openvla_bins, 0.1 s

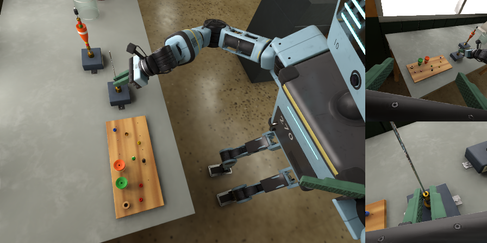R -246 -152 712, -89 30 33, -13 -89 44, 14. L 175 142 259, -91 -12 41, 33 -81 49, 110. Base. Camera 680, 15 -46 -87

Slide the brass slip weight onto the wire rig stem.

128 128 128 128 128 128 64 128 128 128 128 128 128 255 128 128 128
